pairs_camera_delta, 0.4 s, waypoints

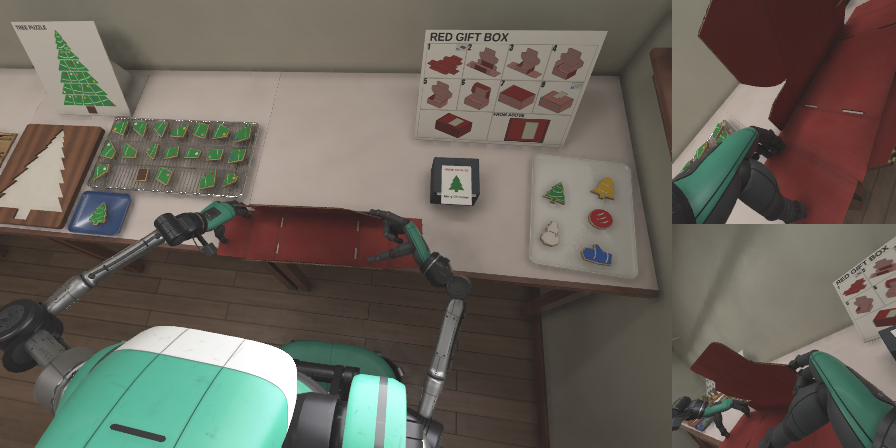R 88 25 858, -94 -3 34, 9 -99 14, 69, tips 15 -12 123, 16 100 125, 6 44 74, -10 40 66, -21 39 60. L -292 12 1063, 13 36 92, -61 77 -22, 79, tips 15 0 125, 21 -95 125, 4 -93 125, -12 -95 122, -27 -94 107. Base. Camera 1764, -12 -37 -92

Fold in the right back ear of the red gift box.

R: position x=-5 y=+18 z=+5 rotation rx=+2.8 ry=+0.1 rz=-1.0 grip=-2 thumb thumb_x=+0 thumb_y=+0 thumb_z=+0 index index_x=+0 index_y=-5 index_z=+1 middle middle_x=+0 middle_y=+0 middle_z=+1 ring ring_x=+0 ring_y=+0 ring_z=-1 little little_x=+1 little_y=+0 little_z=+0 | L: position x=-2 y=+11 z=+16 rotation rx=-1.3 ry=-0.3 rz=+0.3 grip=-15 thumb thumb_x=+0 thumb_y=-8 thumb_z=+1 index index_x=+0 index_y=+0 index_z=+0 middle middle_x=+0 middle_y=+6 middle_z=+2 ring ring_x=+0 ring_y=+0 ring_z=+0 little little_x=+0 little_y=-1 little_z=+0 | base forward=+0 left=+0 turn_left=+0.0
